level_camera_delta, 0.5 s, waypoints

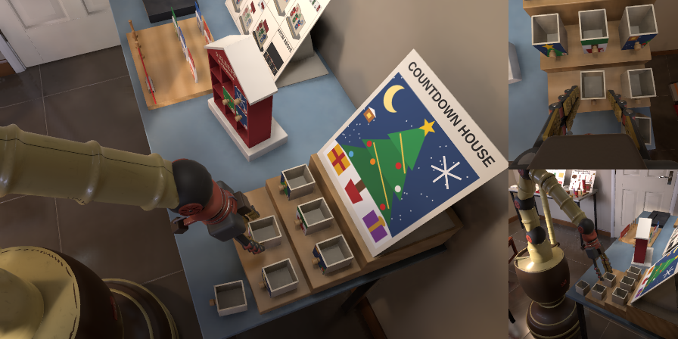R -5 769 307, 35 93 11, 30 0 -95, 61. Base. Camera 1639, 0 86 51, 100 0 0

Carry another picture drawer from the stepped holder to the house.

R502505500500500500480
